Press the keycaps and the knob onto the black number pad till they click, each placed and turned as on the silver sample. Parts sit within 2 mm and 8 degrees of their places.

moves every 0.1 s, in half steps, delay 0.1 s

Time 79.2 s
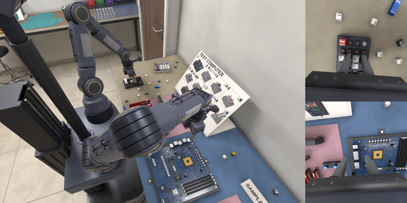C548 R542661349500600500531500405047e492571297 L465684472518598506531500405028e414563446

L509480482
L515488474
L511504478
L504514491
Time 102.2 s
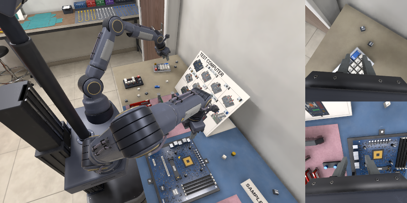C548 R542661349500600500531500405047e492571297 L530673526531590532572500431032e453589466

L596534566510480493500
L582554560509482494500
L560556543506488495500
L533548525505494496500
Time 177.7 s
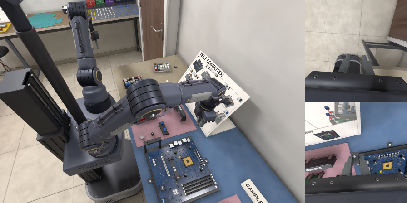C548 R553664368495600498521499402018e495577328 L382661547500600500596500529029e402571479

R413498592502498504500
R411500593499496504500
R410500592499496504500e491492536
R409498594499496504500
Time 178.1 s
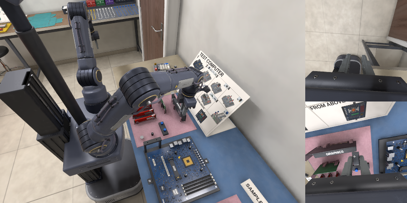C548 R534664388493600498523499403018e491574336 L382661547500600500596500529029e402571479

R411498591501498506500
R411498593501498506500
R411500593499496504500
R411500593499496504500
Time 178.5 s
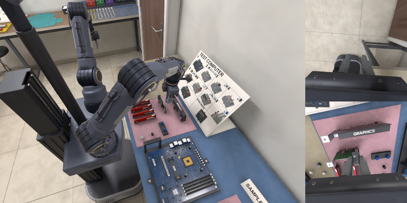C548 R518664406490599497524500403018e489573343 L382661547500600500596500529029e402571478

R414498590
R411498593500498503500
R410498592499496504500
R411498593501496506500
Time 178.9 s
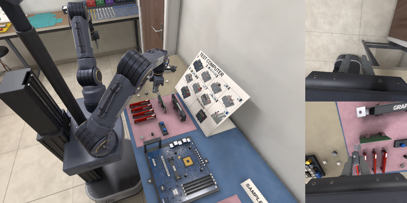C548 R500664426488599496526499404018e486574357 L382661547500600500596500529029e402571478

R409498594502496504500
R410502592500496503500e478528579
R410518592499496504500
R414536590
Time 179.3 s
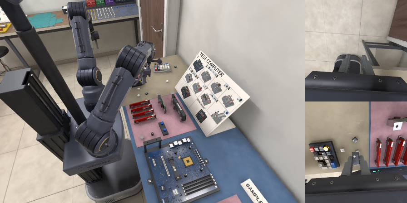C548 R481664446485599495529499404018e482579373 L382661547500600500596500529029e402571478

R419554587500498503500
R425566579502498504500
R447562553
R472546527502500501500
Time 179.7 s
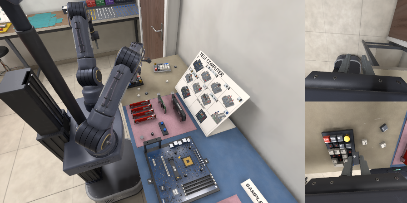C548 R464678464482598494531499405018e474592394 L382661548500600500596500529029e402571478

R491524508
hold
hold
hold
hold
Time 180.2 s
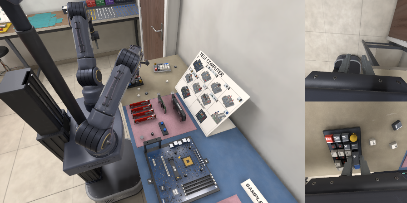C548 R462681466482598494531500405018e474594396 L382661547500600500596500529029e402571478

R501502498
R501506498
R500506500
hold
hold
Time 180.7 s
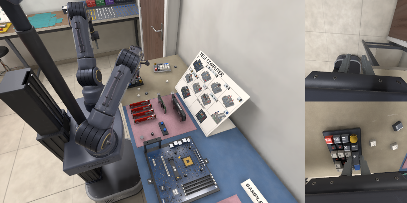C548 R463682466482598494531500405018e474595397 L382661547500600500596500529029e402571478

hold
R500498497500500500510
hold
hold
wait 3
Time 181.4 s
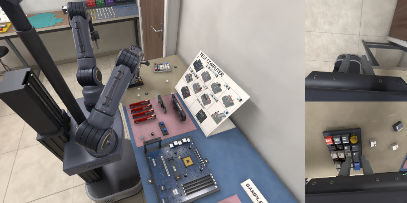C548 R463682466482598494531500405028e474595397 L382661547500600500596500529029e402571478

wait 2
R498496499
R496492502
R488490513
R482494524
R485504519
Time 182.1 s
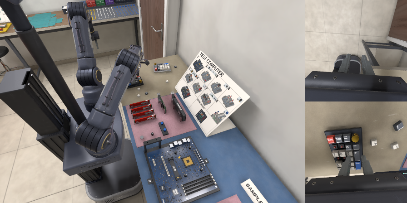C548 R461681468482598494531500405028e472596399 L382661547500600500596500529029e402571478

R495512506
R500512497
hold
hold
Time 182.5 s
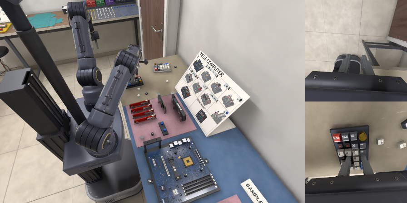C548 R460682470482598494531500405027e471598400 L382661547500600500596500529029e402571478

R500492497
R502480494501500498500
R512472484504496491500
R527478468509492479500
